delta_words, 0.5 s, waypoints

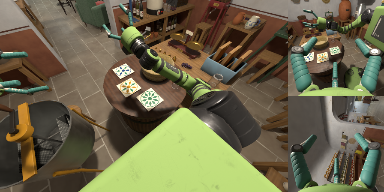R -122 172 502, -62 -34 71, 25 77 59, 102. L -305 193 197, 93 10 36, 36 -42 -83, 102. Camera 596, 0 83 55, 100 0 0

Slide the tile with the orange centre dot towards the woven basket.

R left 13 down 206 near 10 tipnear 22 cw 9 tipright 32 L right 0
